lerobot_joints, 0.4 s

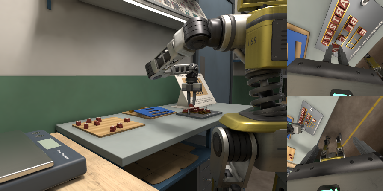R joints 107 35 -72 103 -69 113 -106, 382 -129 374, 0 0 -100, 0 -100 0, 110. L joints 63 33 -71 92 -113 94 22, 465 144 75, 0 0 -100, -55 -84 0, 19. Torso joints 481. Base. Camera -623 392 227, 99 4 -9, 4 -100 -2
{"right_j1.pos": 107.0, "right_j2.pos": 34.9, "right_j3.pos": -72.5, "right_j4.pos": 102.5, "right_j5.pos": -69.0, "right_j6.pos": 112.6, "right_j7.pos": -105.8, "right_grip.pos": 100, "left_j1.pos": 62.7, "left_j2.pos": 32.7, "left_j3.pos": -71.1, "left_j4.pos": 92.1, "left_j5.pos": -112.6, "left_j6.pos": 94.2, "left_j7.pos": 21.7, "left_grip.pos": 17, "t1.pos": 481.3, "forward.pos": 0.0, "left.pos": 0.0, "turn_left.pos": 0.0}

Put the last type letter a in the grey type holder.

{"right_j1.pos": 107.0, "right_j2.pos": 34.9, "right_j3.pos": -72.5, "right_j4.pos": 102.5, "right_j5.pos": -69.0, "right_j6.pos": 112.6, "right_j7.pos": -105.8, "right_grip.pos": 100, "left_j1.pos": 65.6, "left_j2.pos": 23.4, "left_j3.pos": -74.0, "left_j4.pos": 82.5, "left_j5.pos": -113.1, "left_j6.pos": 92.6, "left_j7.pos": 7.6, "left_grip.pos": 9, "t1.pos": 481.3, "forward.pos": -0.3, "left.pos": 0.0, "turn_left.pos": 0.0}
